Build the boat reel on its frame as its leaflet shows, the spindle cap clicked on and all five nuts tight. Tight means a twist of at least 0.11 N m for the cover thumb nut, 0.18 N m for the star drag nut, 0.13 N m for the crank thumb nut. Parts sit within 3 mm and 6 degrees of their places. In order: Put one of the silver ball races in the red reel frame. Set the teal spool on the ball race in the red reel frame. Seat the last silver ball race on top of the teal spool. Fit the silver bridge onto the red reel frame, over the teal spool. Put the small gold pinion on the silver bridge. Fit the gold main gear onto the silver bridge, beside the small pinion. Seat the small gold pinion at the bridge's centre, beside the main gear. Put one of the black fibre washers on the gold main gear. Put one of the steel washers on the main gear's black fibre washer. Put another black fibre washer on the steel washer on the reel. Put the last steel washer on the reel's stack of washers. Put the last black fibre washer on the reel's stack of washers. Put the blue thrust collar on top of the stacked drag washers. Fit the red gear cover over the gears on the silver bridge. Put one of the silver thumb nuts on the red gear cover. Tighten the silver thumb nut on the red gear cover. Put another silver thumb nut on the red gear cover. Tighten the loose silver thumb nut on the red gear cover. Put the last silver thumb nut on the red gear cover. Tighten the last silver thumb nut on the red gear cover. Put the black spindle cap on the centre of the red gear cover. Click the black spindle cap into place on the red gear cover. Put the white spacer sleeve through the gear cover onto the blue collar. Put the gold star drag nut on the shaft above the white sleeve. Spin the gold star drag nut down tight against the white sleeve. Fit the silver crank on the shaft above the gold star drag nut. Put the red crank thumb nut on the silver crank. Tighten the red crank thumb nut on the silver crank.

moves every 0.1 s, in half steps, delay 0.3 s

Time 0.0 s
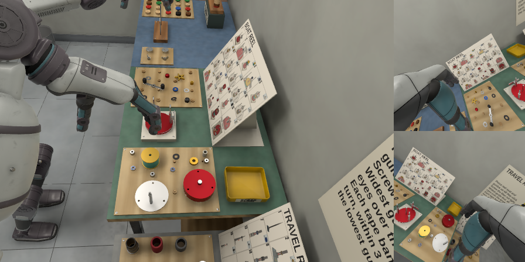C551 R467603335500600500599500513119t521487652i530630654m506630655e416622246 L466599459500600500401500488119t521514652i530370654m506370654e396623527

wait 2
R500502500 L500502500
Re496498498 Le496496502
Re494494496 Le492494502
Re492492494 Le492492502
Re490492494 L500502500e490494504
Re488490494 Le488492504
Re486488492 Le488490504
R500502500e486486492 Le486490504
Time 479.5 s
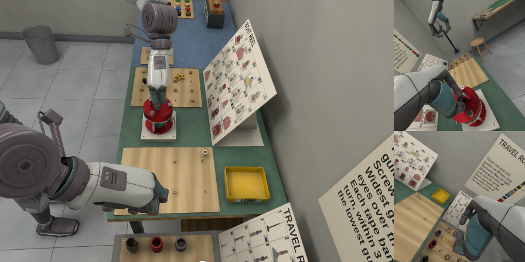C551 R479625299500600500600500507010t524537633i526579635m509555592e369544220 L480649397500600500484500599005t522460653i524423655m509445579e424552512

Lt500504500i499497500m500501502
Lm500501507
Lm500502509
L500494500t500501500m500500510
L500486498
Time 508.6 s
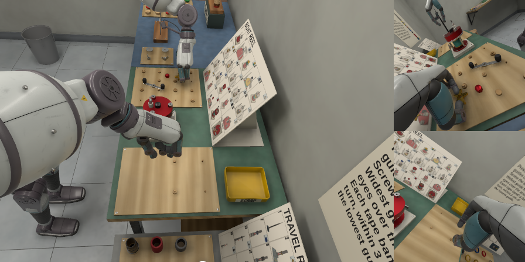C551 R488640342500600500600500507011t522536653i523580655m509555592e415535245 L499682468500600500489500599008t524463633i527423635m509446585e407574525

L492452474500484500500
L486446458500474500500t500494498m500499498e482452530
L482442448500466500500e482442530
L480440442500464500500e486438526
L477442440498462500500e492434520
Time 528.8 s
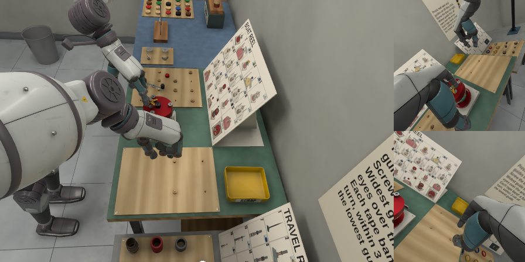C551 R488640341500600500600500507011t522536653i523580655m509555592e415535245 L458644399501600499411501545062t521497653i523383654m509446593e415556521

Li498524501
Li497525501
L498506506i497526501
L500508502i497527501
L502508500i498526500e512496488
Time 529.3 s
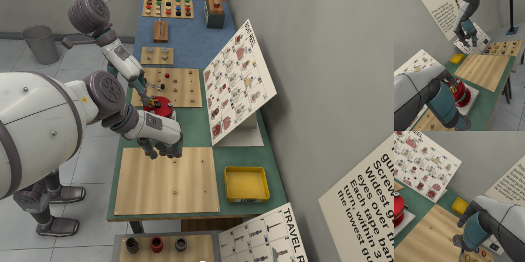C551 R488640341500600500600500507011t522536653i523580655m509555592e415535245 L457644400501600499411501546062t521497653i523382654m509446593e415555522

L502506500i499525500
L500498504
L496488506i501521500
L496472508
L494460508i501516499
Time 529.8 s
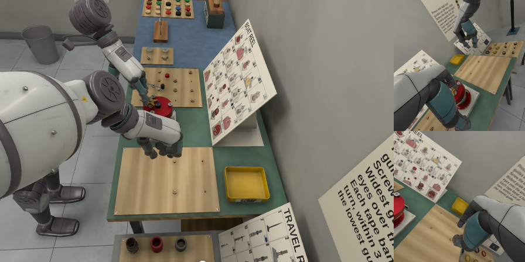C551 R488640341500600500600500507011t522536653i523580655m509555592e415535245 L459644398501600499411501545058t521497653i520390655m509446593e416555520

L498464502i499488500
L500480500i499480500
L502492498i500481500
hold
hold
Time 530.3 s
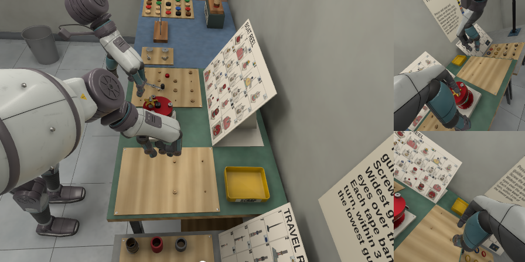C551 R488640342500600500600500507011t522536653i523580655m509555592e415535245 L458637399500600500410500544052t521496653i521402655m509446593e416551521

hold
hold
Lt500502500i500497500
Lt500507500i500491500
Lt500513500i500486499
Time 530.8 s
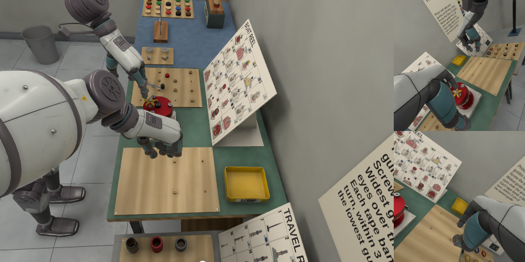C551 R488640342500600500600500507011t522536653i523580655m509555592e415535245 L458636399500600500410500544059t521496653i521388655m509446593e416550521

Lt500514499i500487498
Lt500510498i500492498
hold
hold
hold
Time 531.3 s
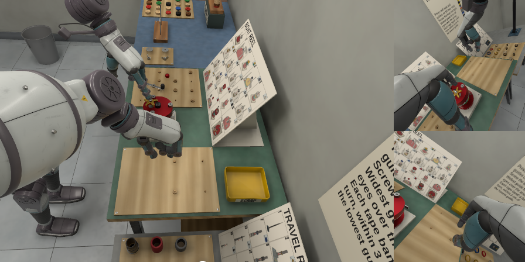C551 R488640341500600500600500507011t522536653i523580655m509555592e415535245 L458636399500600500410500544081t521511653i521373653m509446593e416550521

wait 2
L500490502t500491502i500509502e500488502
L500480510500496500500t500488502i500512502e494482508
L500480536500492500500t500486501i500514501e474482528
L501492564500490500500t500487500i500512500e454488548
L501510584500490500500t500489500i500511500e440498559
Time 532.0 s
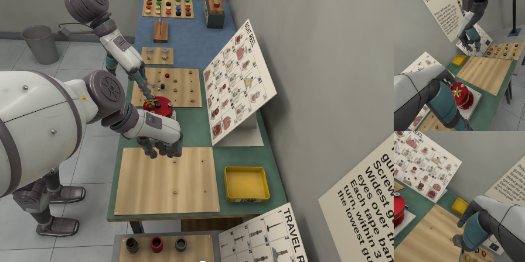C551 R488640342500600500600500507011t522536653i523580655m509555592e415535245 L458636399500600500410500544082t521512652i521373653m509446593e416549521

L499526592500488500500t500490500i500511500e434508559
L501544590500488500500t500489500i500511500e436518553
L501558582500488500500t500489500i500511500e442524544
L501566578500488500500t500489500i500511500e446526536
L503562580500488500500t500490500i501511500
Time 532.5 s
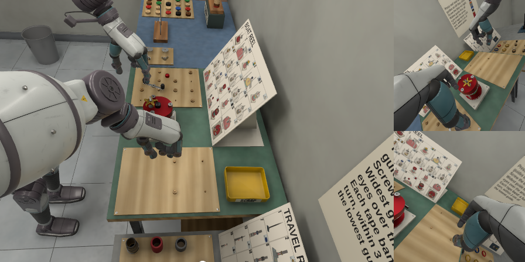C551 R488640342500600500600500507011t522536653i523580655m509555592e415535245 L458635415500600500407500536052t521492653i521393655m509446593e404547533

L501562582500488500500t500491500i501511500
L499564580500488500500t500491500i501510500
L499560576502488500500t500491500i500504500e458518522
L501554568502490500500t500501500i500500501e464512516
L500544556500492500500t501493498i501509498m500500499e470510514
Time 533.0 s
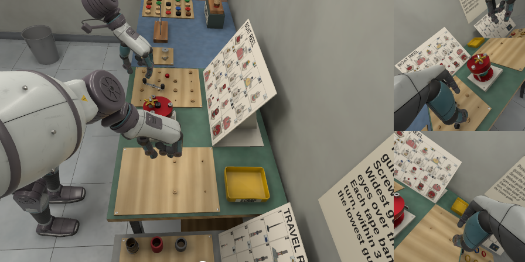C551 R488640341500600500600500507011t522536653i523580655m509555592e415535245 L459651437500600500403500525028t521477653i522410655m509446593e389554543

L500534544500492500500t501500500i500501500m500499500e476508510
L500526530t500496500i500502500e486508506
L502512518500496498500t500497500i500503500e490504504
Lt501484496i503517495m500500497
Lt500499500i500499500m500500501
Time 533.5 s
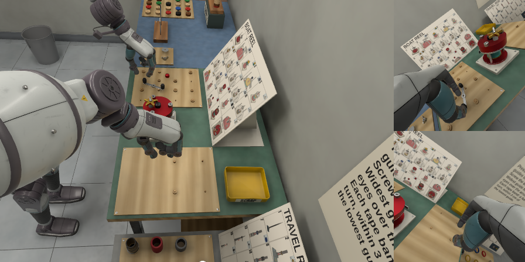C551 R488641341500600500600500507011t522536653i523580655m509555592e415535245 L459665453499600500401499517015t522468652i523420654m509446592e380558547

Lm500500501
L500500500
L500502500
L502510500
L504520498500502500500
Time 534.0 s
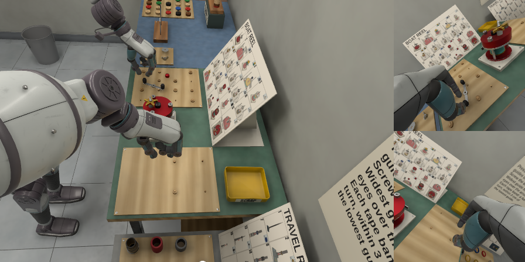C551 R488640342500600500600500507011t522536653i523580655m509555592e415535245 L459666456500600500401500515006t522461651i524425653m509445592e379558548

L502528496
L500528498
L500526500
L502520502
hold
